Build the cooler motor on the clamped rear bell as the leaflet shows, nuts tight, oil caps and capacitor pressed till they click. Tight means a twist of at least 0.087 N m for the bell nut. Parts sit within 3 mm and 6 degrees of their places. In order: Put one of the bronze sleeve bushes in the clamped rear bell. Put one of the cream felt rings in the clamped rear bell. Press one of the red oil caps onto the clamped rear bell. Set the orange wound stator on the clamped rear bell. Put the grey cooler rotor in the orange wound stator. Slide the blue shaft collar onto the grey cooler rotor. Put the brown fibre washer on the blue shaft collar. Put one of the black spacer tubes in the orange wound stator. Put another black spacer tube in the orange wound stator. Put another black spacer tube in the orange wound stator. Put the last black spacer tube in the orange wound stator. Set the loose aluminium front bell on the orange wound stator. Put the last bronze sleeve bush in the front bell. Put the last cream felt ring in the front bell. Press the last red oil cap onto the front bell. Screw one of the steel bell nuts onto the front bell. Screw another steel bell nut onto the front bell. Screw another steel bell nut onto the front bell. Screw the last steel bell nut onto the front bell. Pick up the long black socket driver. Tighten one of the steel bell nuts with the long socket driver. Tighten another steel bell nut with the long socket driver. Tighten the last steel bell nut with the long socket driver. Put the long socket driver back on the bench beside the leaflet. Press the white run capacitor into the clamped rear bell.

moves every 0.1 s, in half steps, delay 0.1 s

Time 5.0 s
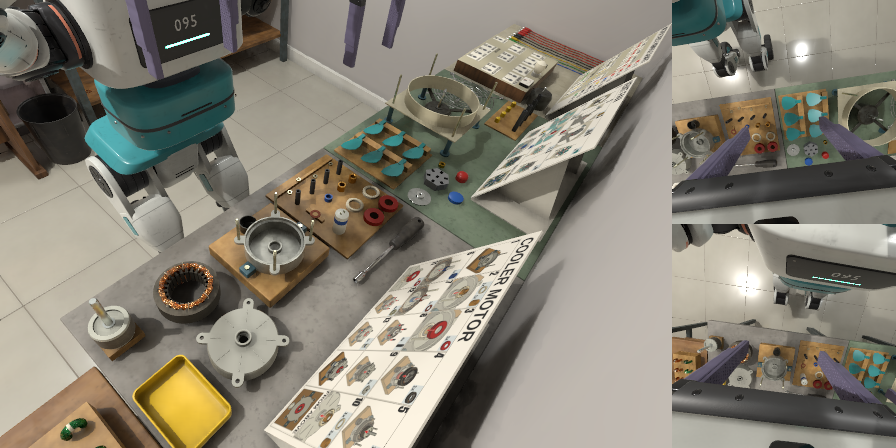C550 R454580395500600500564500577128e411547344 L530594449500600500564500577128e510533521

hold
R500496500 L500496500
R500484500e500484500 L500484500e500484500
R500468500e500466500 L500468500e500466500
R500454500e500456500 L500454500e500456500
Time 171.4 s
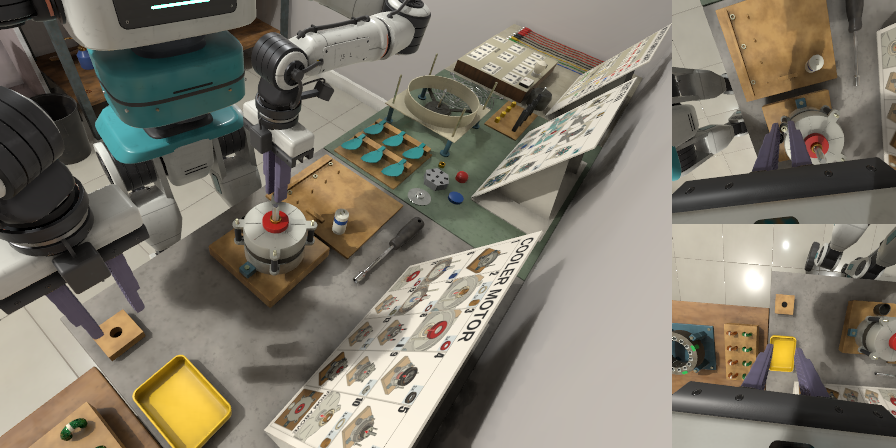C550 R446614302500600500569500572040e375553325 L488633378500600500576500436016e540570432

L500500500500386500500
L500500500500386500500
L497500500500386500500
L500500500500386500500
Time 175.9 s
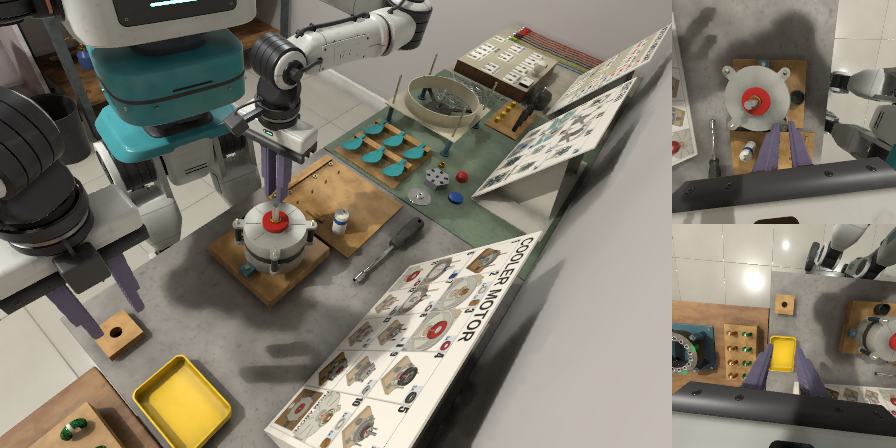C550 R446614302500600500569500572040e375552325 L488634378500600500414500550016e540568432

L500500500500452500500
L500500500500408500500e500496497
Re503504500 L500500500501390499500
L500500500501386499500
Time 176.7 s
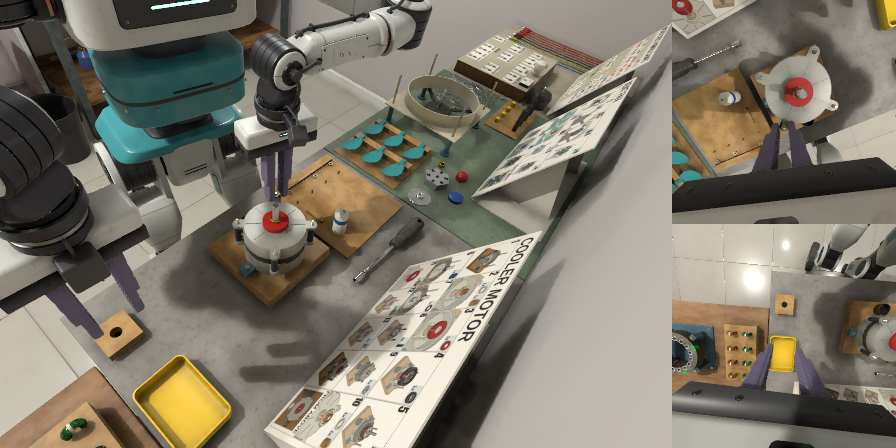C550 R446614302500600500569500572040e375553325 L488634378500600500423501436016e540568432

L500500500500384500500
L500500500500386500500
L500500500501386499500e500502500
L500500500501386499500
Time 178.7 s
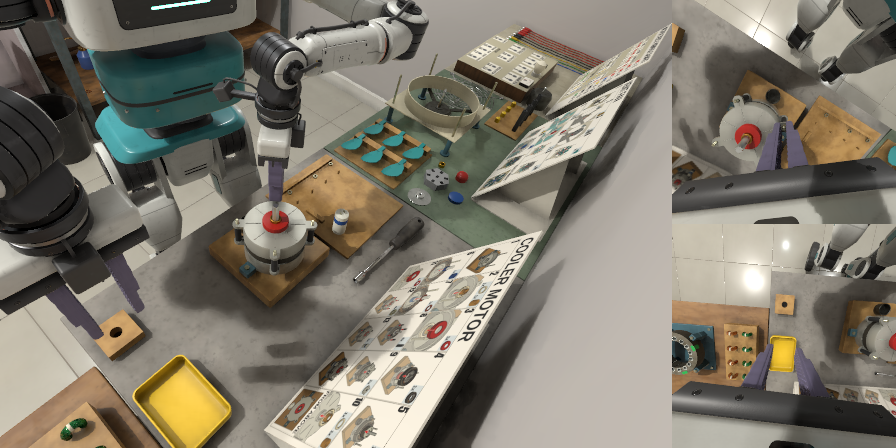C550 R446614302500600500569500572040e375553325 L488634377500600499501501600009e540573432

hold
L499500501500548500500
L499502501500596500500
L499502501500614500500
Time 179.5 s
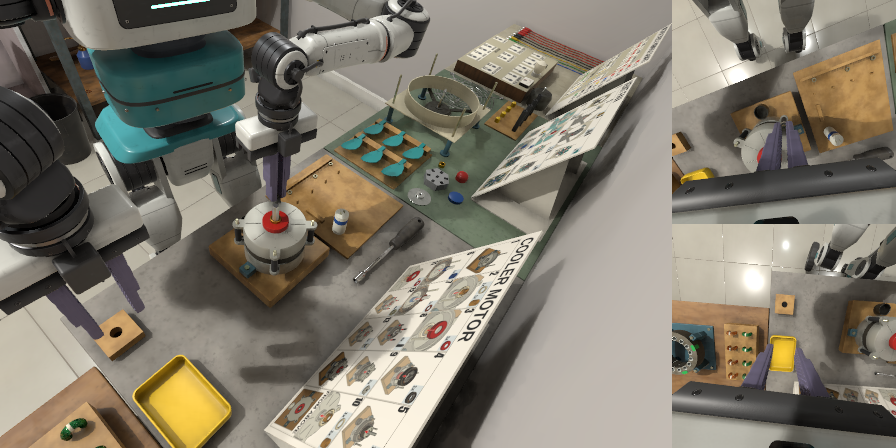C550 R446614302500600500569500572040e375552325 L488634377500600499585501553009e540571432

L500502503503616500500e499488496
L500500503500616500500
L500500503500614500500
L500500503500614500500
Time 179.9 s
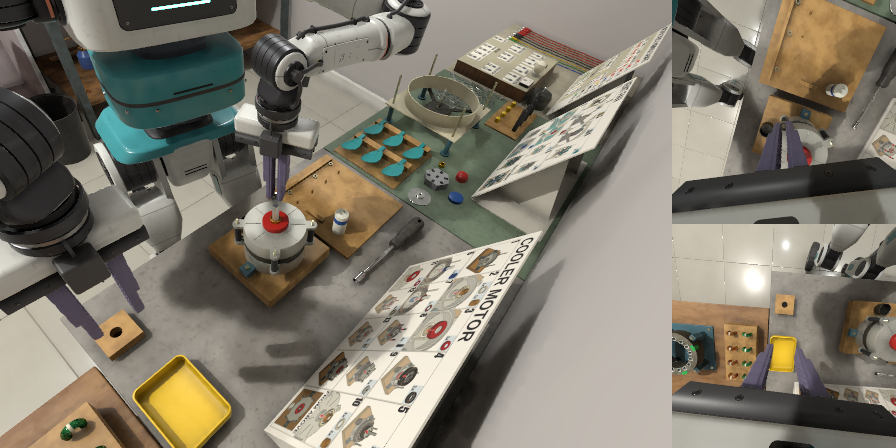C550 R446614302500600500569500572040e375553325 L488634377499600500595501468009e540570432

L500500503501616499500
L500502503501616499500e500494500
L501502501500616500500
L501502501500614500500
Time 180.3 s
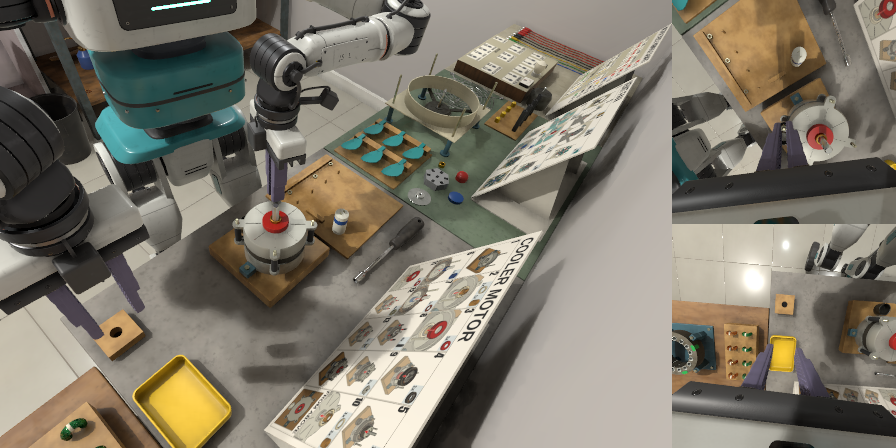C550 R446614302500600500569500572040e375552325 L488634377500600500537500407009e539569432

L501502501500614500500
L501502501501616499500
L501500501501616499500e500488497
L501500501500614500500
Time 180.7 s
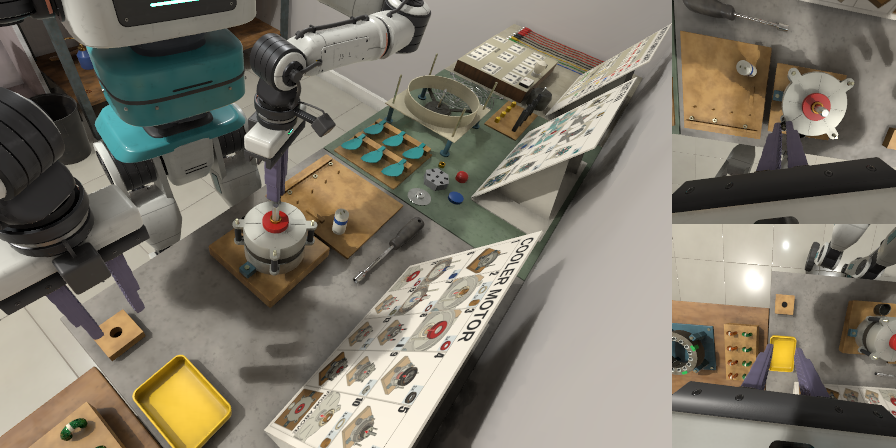C550 R446614302500600500569500572040e375552325 L488634377500600500453500412009e539569432

L501502501500614500500
L501502501500616500500
L501502501500616500500e501492501
L501500501500614500500
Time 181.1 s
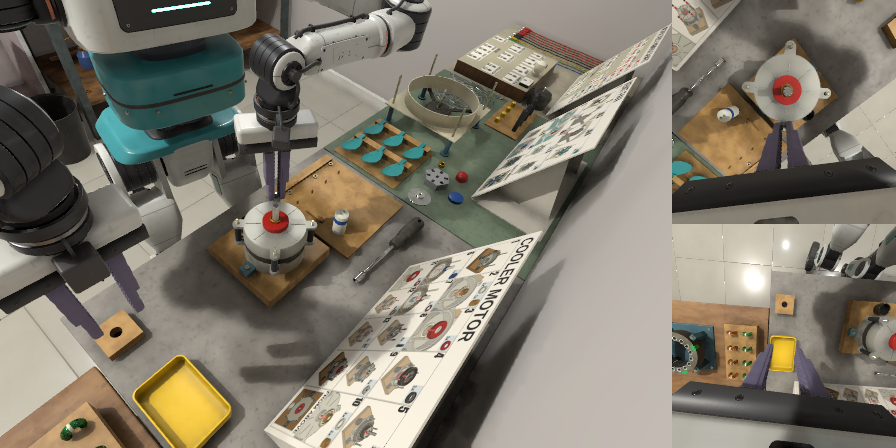C550 R446614302500600500569500572040e375553325 L488634377500600500402500480009e540568432

L501500501500606500514
L501500501500566500507
L501500501501524499500
hold
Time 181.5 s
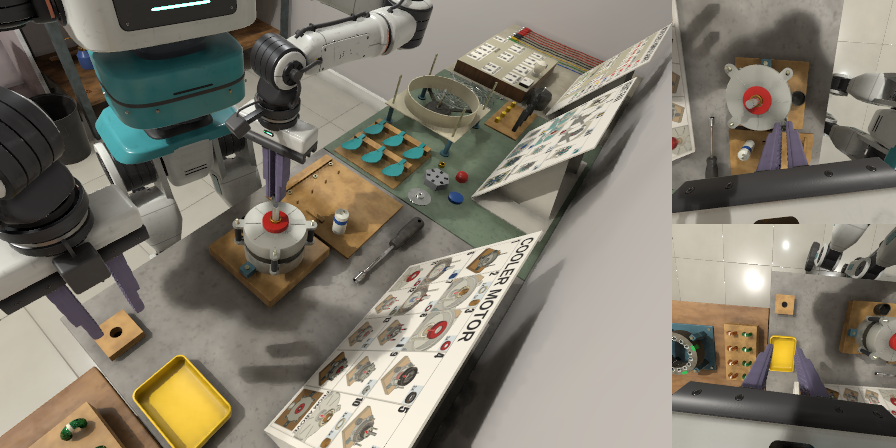C550 R446614302500600500569500572040e375553325 L488634377500600499412500547009e540567432

hold
hold
L499500499500490500500
L499500499500450500500
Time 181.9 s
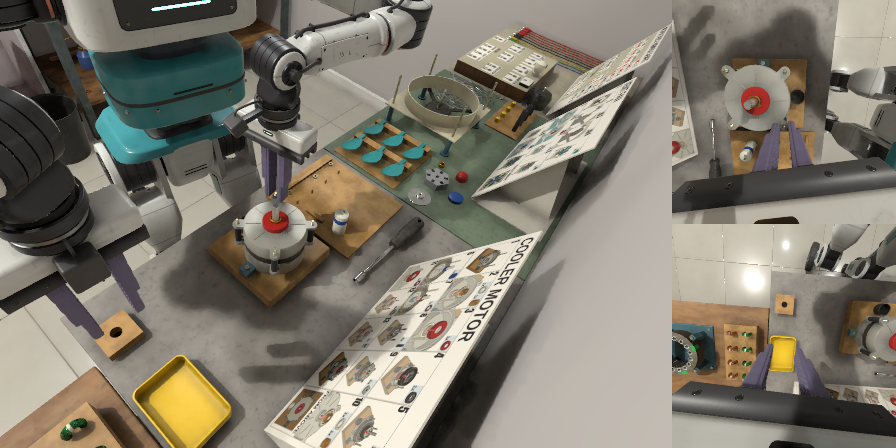C550 R446614302500600500569500572040e375553325 L488634378501600500414501551016e540567432

L500500500500408500500
L500500500500390500500
L500500500500386500500e500498500
L500500500499384499500
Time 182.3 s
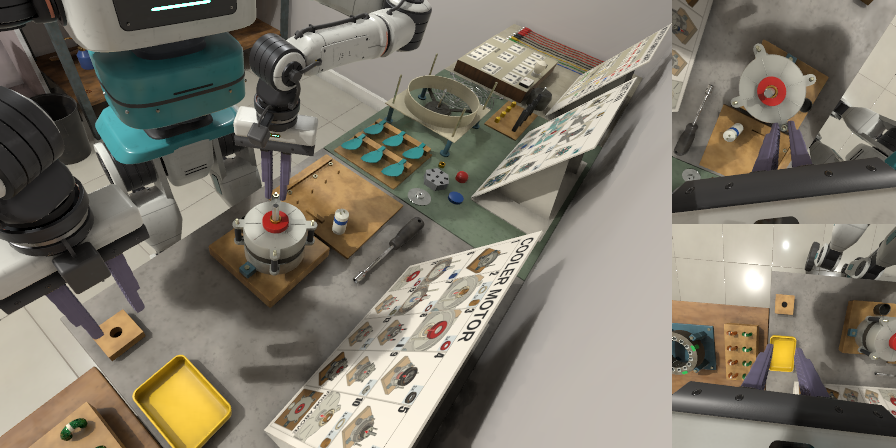C550 R446614302500600500569500572040e375553325 L488634378500600500400500496016e540568432

L500500500499384499500
L500502500500386500500
L500500500500386500500
L500500500500386500500e500498500
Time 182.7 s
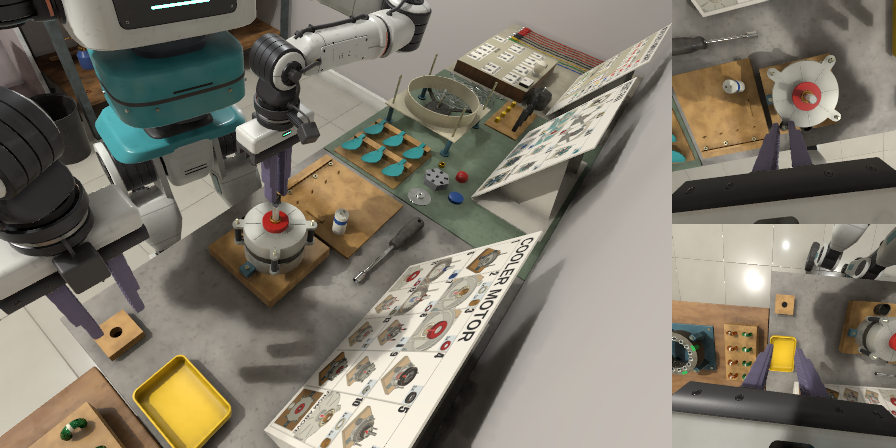C550 R446614302500600500569500572040e375553325 L488634378500600500439500421016e540569432

L500500500500386500500
L500500500500384500500
L500500500500384500500
L500500500500386500500e500500500
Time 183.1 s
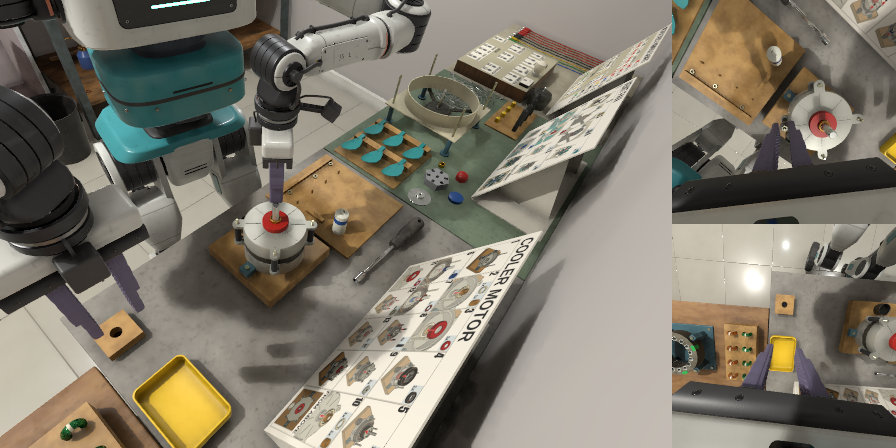C550 R446614302500600500569500572040e375552325 L488634378500600500511500401016e540569432

L500500500500386500500
L500500500501386501500
L500500500501384501500
L500500500500384500500
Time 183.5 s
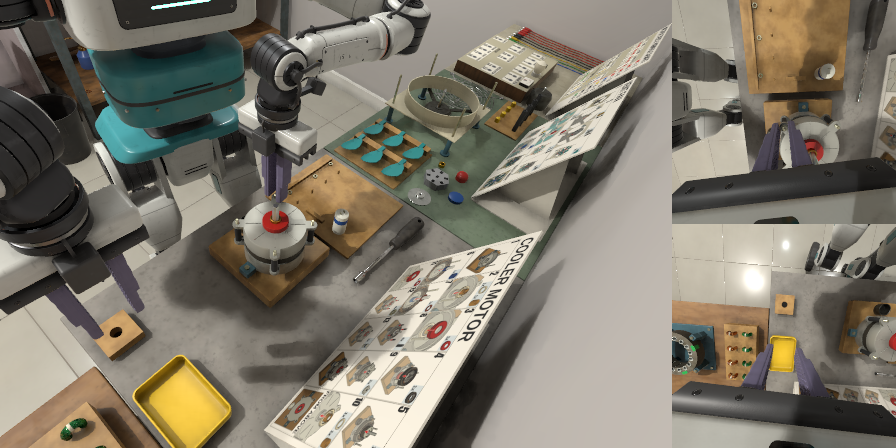C550 R446614302500600500569500572040e375553325 L488634378499600500589500454016e540570432

L500500500500386500500e499498499
L500500500500386500500
L500500500500386500500
L500500500500386500500
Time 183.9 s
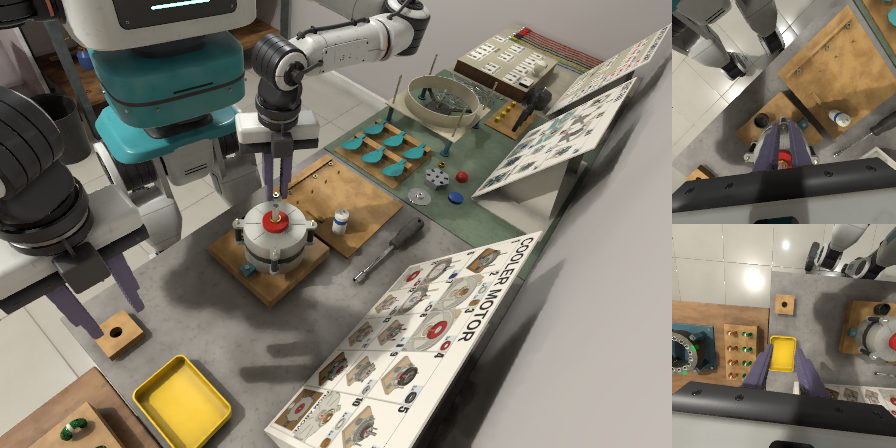C550 R446614302500600500569500572040e375553325 L488634378500600500592500538016e540571432

L499500499500384500500
L500500500500384500500e500502500
L500500500500394500484
L500500500500434500500
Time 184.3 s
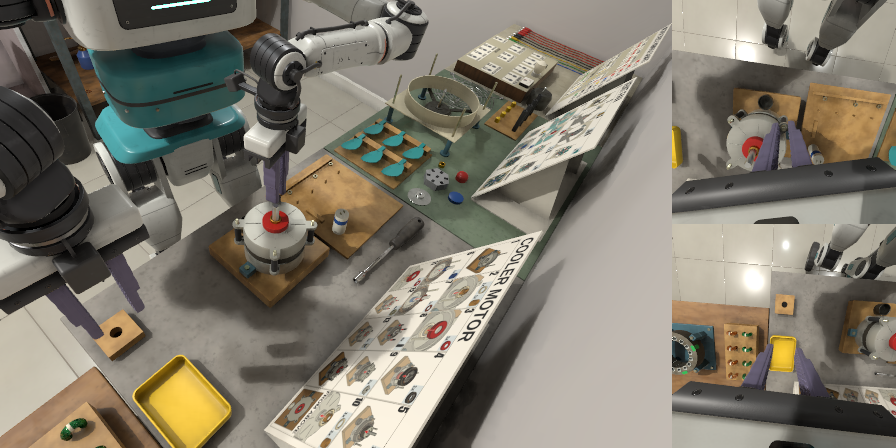C550 R446614302500600500569500572040e375553325 L488634377500600499530500596016e539572432

hold
hold
L499500501500500500500
hold
hold
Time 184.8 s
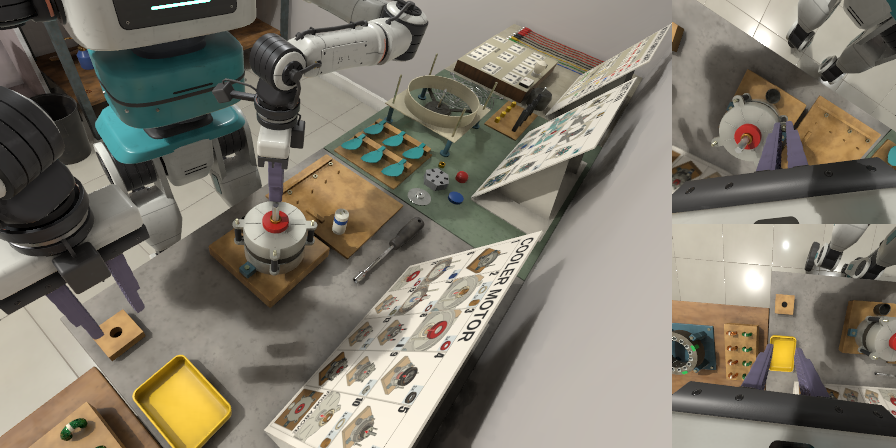C550 R446614302500600500569500572040e375553325 L488634377500600499500501600009e539573432

hold
L499500501501546501500
L499500501501592501500
L499500501501608501500
L499500501500608500500e501492501
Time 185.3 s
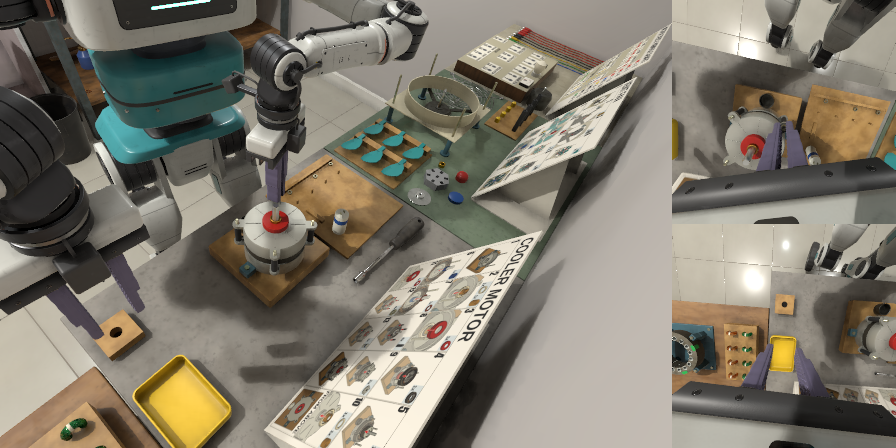C550 R446614302500600500569500572040e375553325 L488634377500600500533500594009e539573432

L500500503500608500500
L500500503500610500500
L500500503501610501500
L500500503503608500500e500490497
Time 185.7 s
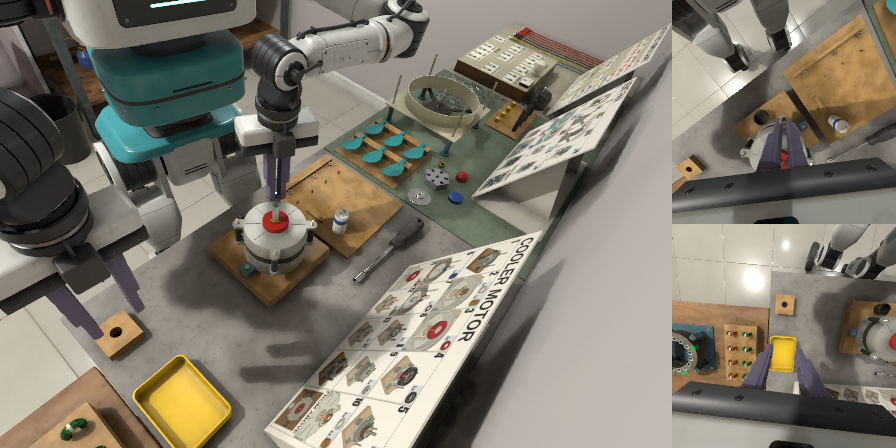C550 R446614302500600500569500572040e375552325 L488634377500600499595501530009e540572432

L500500503501608499500
L500500503500610500500
L500500503500610500500
L500500503500608500500
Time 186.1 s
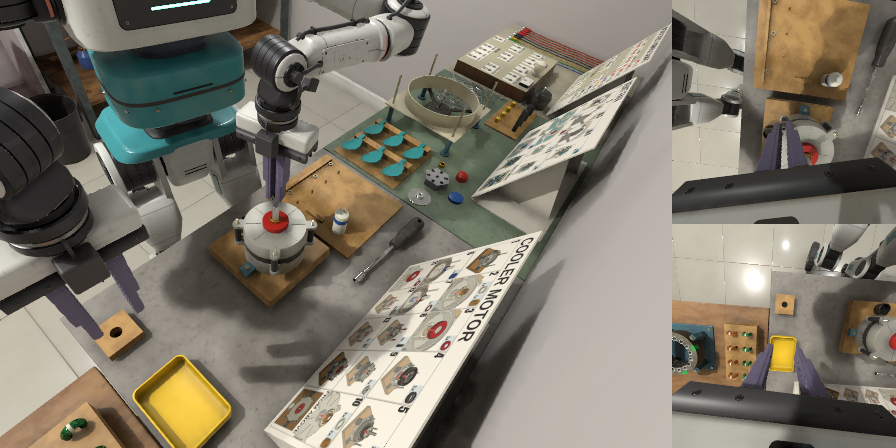C550 R446614302500600500569500572040e375553325 L488634377499600500587501451009e540570432

L500500503501608499500e497492497
L501500501501608499500
L501500501500608500500
L501500501500608500500
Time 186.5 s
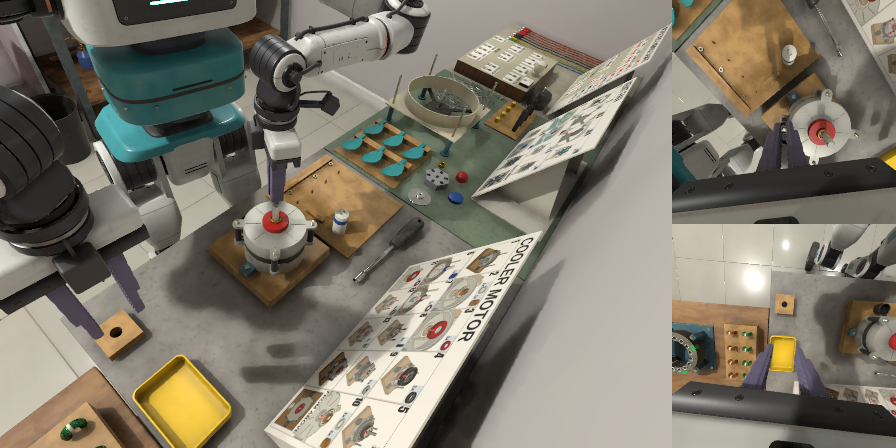C550 R446614302500600500569500572040e375552325 L488634377500600500524500403009e539569432

L501500501500608500500
L501500501500608500500
L501500501500608500500e501490499
L501500501500608500500
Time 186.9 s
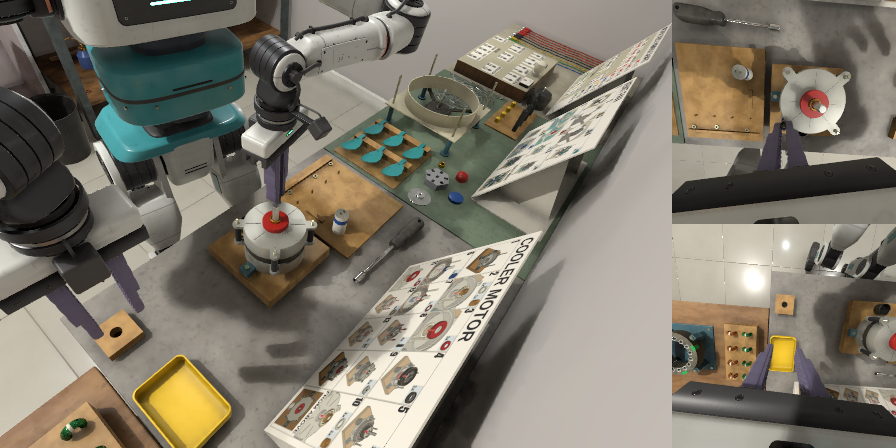C550 R446614302500600500569500572040e375552325 L488634377500600500445500417009e539569432

L501500501500608500500
L501500501500608500500
L501500501500608500500e499490499
L501500501500600500500
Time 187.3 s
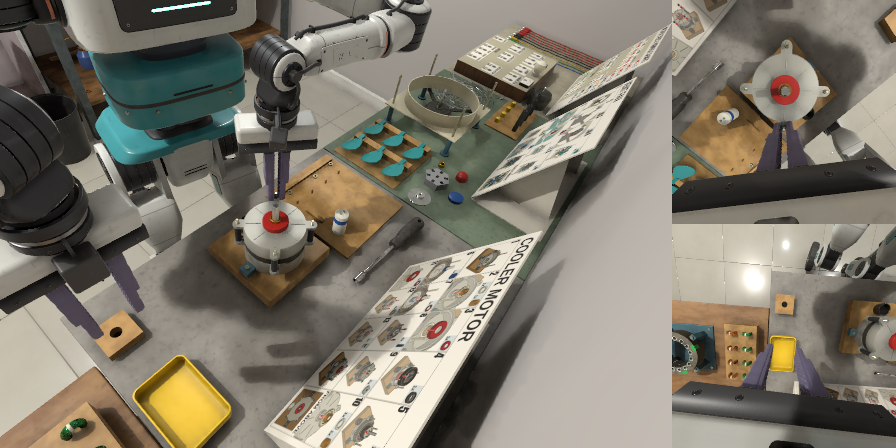C550 R446614302500600500569500572040e375553325 L488634377500600500401500484009e540568432

L501500501500562500500
L500500500500522500500
hold
hold
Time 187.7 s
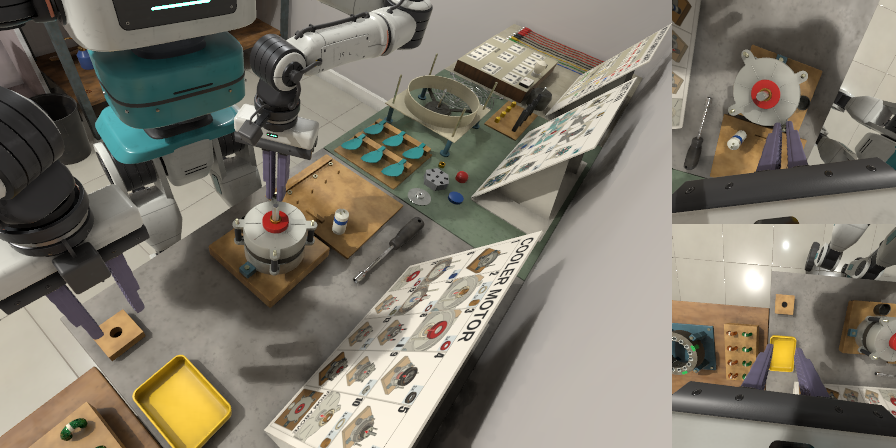C550 R446614302500600500569500572040e375553325 L488634377500600500402500522009e540567432

L501500501500500500514
L501500501500500500509
hold
hold
L500500500
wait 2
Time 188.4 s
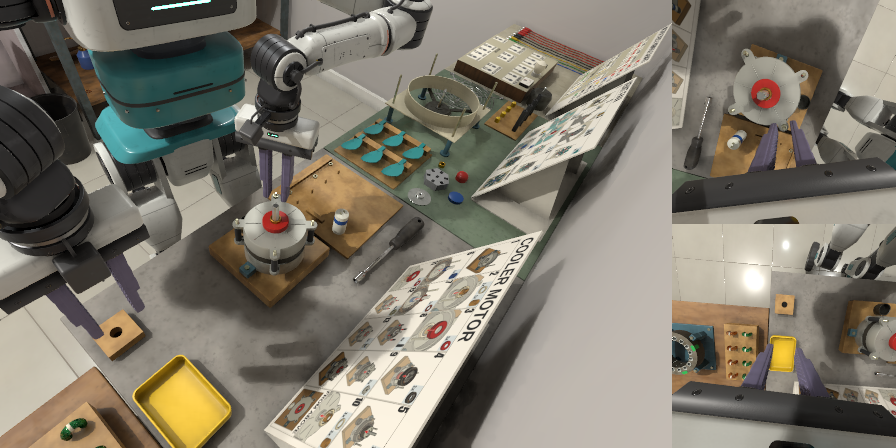C550 R446614302500600500569500572040e375553325 L488634378500600500402500522023e540567432

hold
L500496500
L500484500
L501470501500498500504
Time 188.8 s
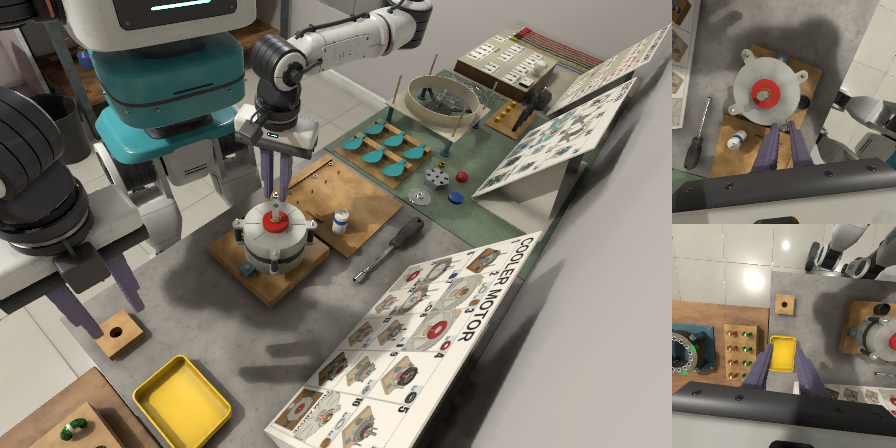C550 R446614302500600500569500572040e375553325 L488634378500600500402500522018e540567432

L505466512500488500500
L513472526500476500500
L523494549501464499500
L533520568501454499500
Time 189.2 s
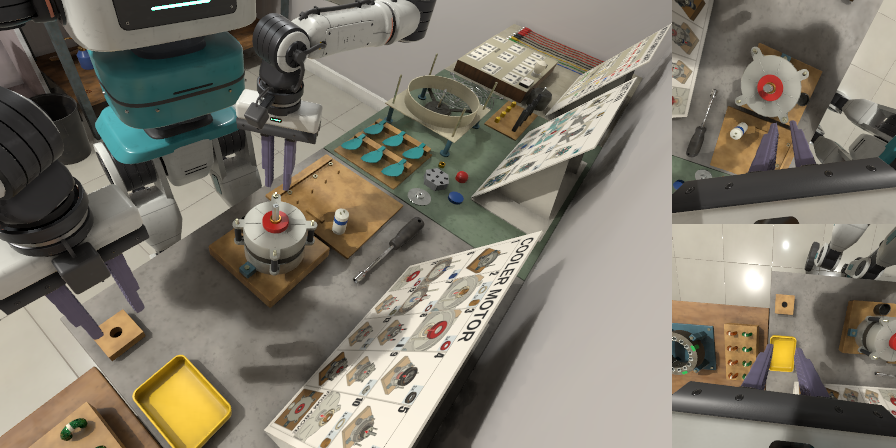C550 R446614302500600500569500572040e375553325 L489627380500600499401500512022e542564435

L539538578500448500500
L540544582500446500500
L539546584501444501500
L539546584501444501500e524516597
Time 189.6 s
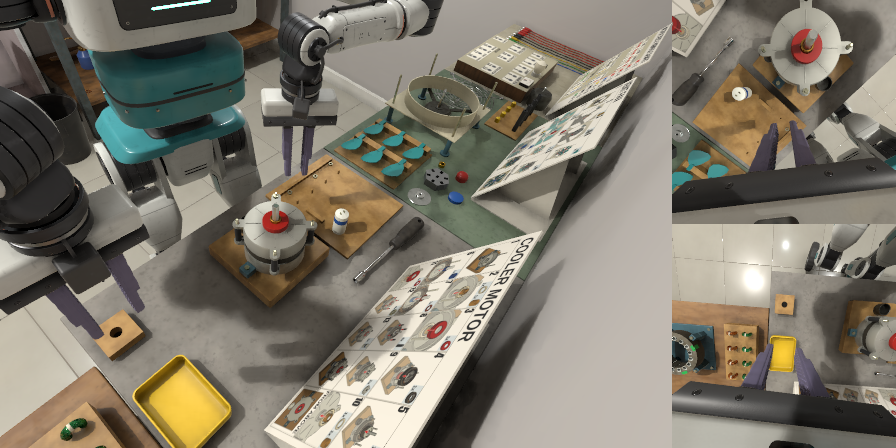C550 R446614302500600500569500572040e375553325 L497634397501600499403501475022e549568451

L542546584501444499500
L539548581501444499500
L530554565501450501500
L521558546501458501500
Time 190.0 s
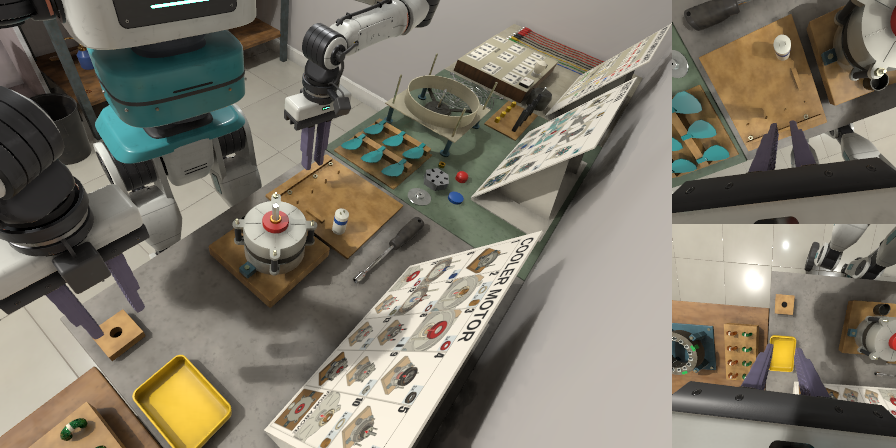C550 R446614302500600500569500572040e375552325 L506644415501600500423500436022e553572473

L512554525501474499500
L504542507
L500522500
hold
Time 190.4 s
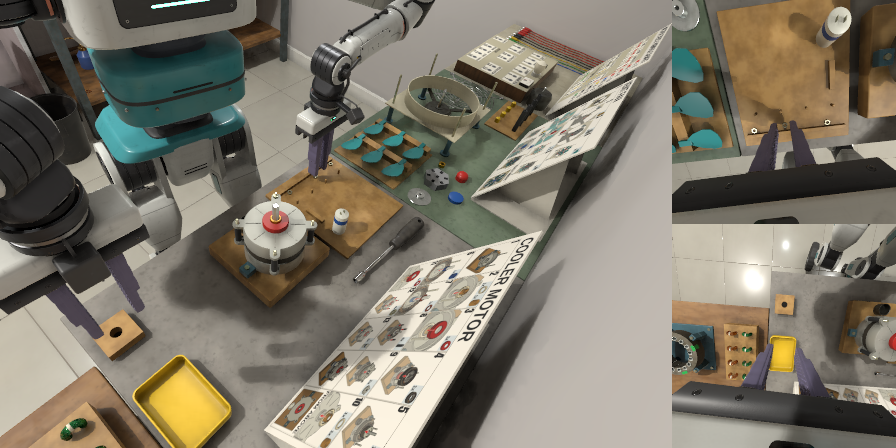C550 R446614302500600500569500572040e375552325 L509656421500600500438501422022e553577481

L500500500
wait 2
L500504497499504501500
L499508496499506501500
L500516497
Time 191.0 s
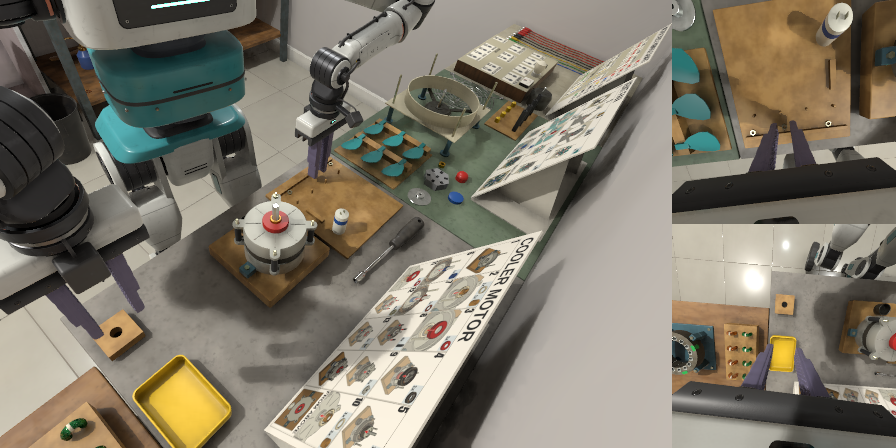C550 R446614302500600500569500572040e375552325 L509657421500600500436500423022e553577481

L500522500500502500500
L500516500
L500508500500500500478
hold
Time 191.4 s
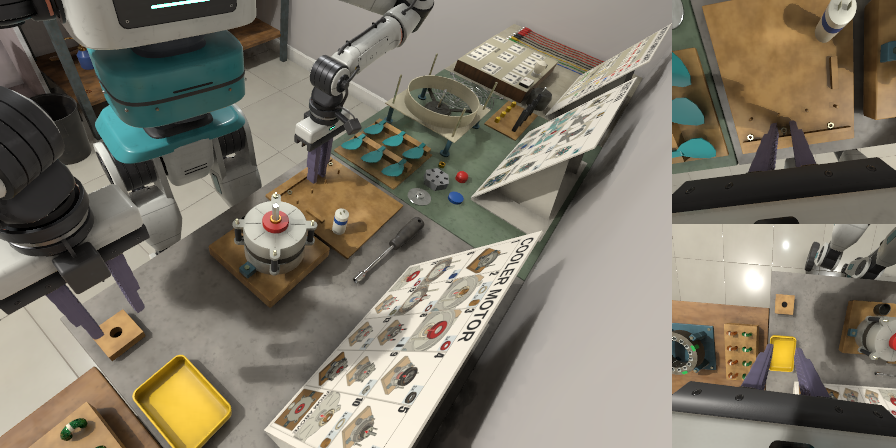C550 R446614302500600500569500572040e375552325 L509661421500600500435500424022e552579481

hold
hold
L500498500
L500488500
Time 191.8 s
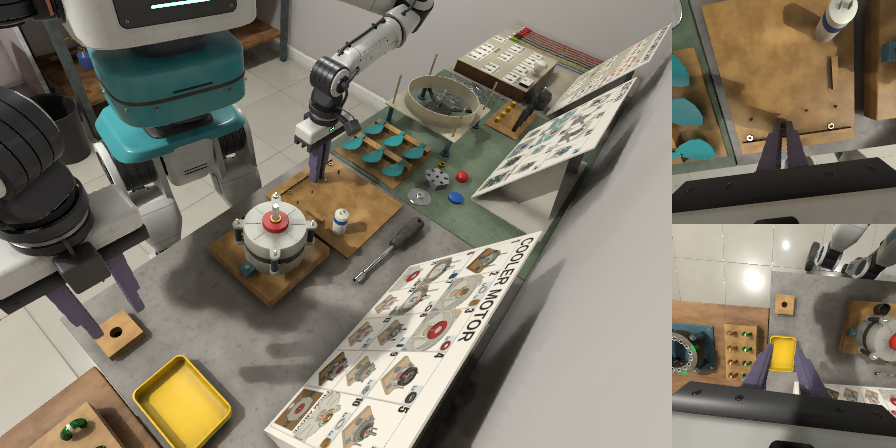C550 R446614302500600500569500572040e375552325 L509661421500600500435500424009e552579481

L500476500
L500462500
L500452497500494500500
L498446486500462500500
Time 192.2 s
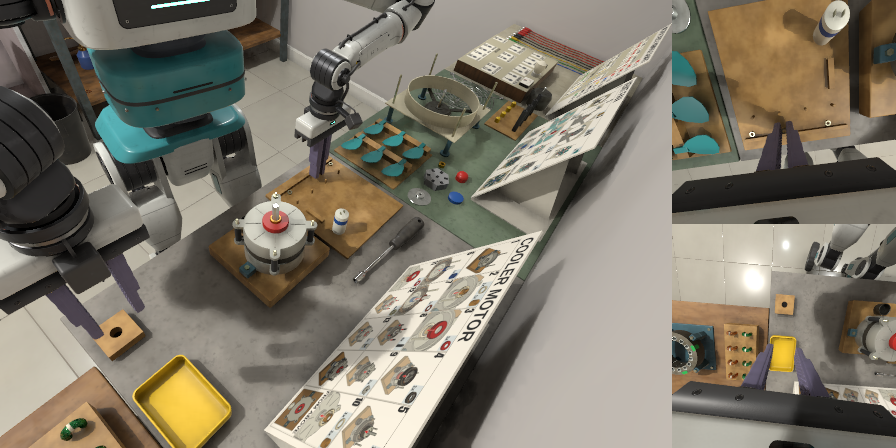C550 R446614302500600500569500572040e375552325 L509656421500600500435500424009e553577481

L493446471501428501500e503480465
L488454457501412501500
L487462447500410500500
L485466443500410500500
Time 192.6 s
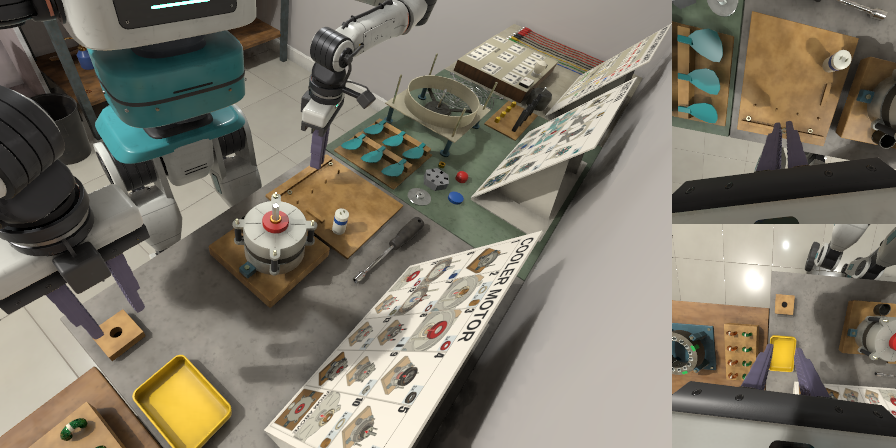C550 R446614302500600500569500572040e375553325 L508645415500600500475500403009e553573475

L487468441500408500500
L487470441500408500500
L484472441500410500500e487486436
L486470440500410500500
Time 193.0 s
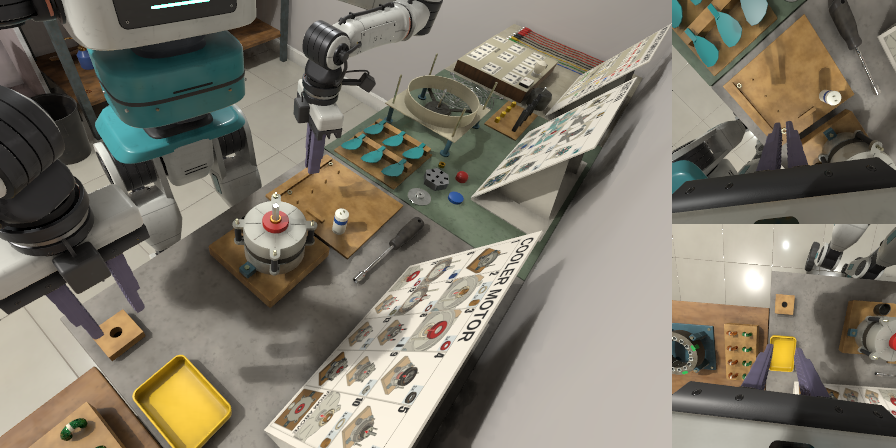C550 R446614302500600500569500572040e375553325 L504637402500600500543500410009e552573461

L487470441500410500500
L487470441499408501500
L486470440499408499500
L484470441499410499500
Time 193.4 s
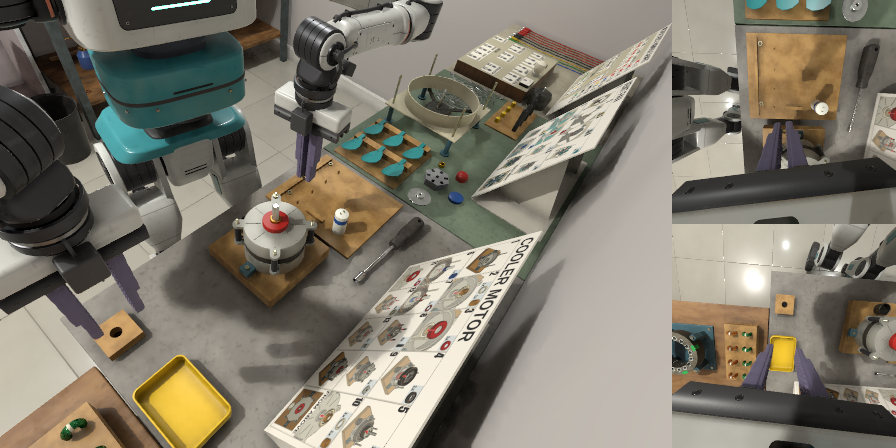C550 R446614302500600500569500572040e375553325 L502632391500600500586500450009e548570448

L484470441500410500500
L487470441499408501500e472476449
L487470441497408500500e472474452
L486472440499410499500
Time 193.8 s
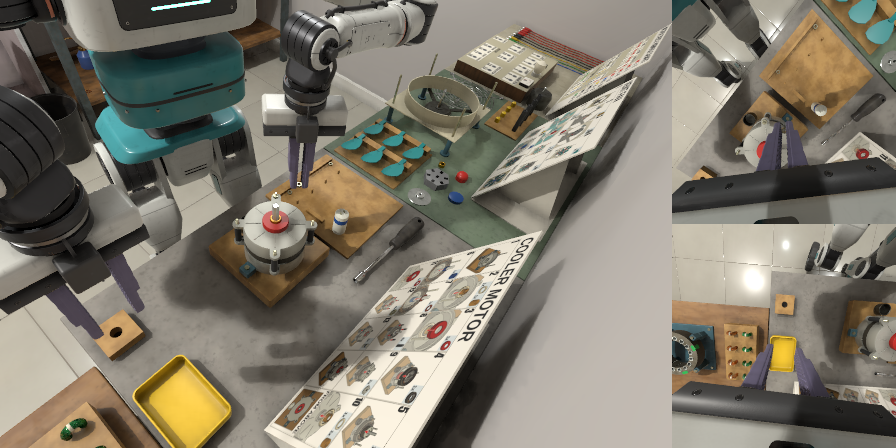C550 R446614302500600500569500572040e375553325 L498625378500600501599500517009e542566436

L484476438500410500500
L484484436499410501500
L484490436497410500500
L484502436499410499500
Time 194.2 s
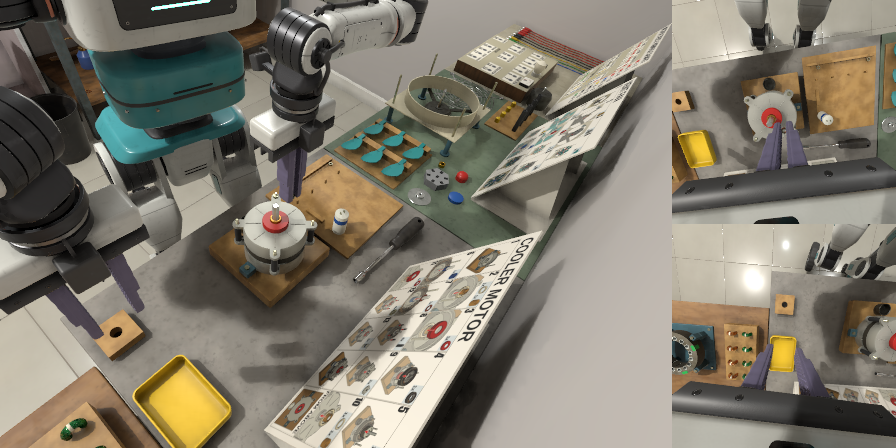C550 R446614302500600500569500572040e375553325 L495619364500600501565499576009e534563425

L484512436499410499500e454498456
L486526440497408500500e459504461
L487538447497410500500e462514467
L492546461497420500500e471520478
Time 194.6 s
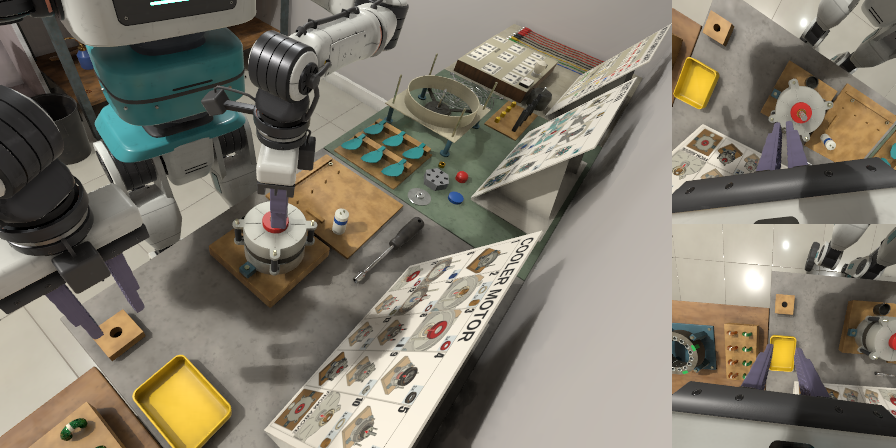C550 R446614302500600500569500572040e375552325 L491621349500600501492499600009e524563415

L497542476499432499500
L498528489497460500500
L499516499
L500506500500498500500
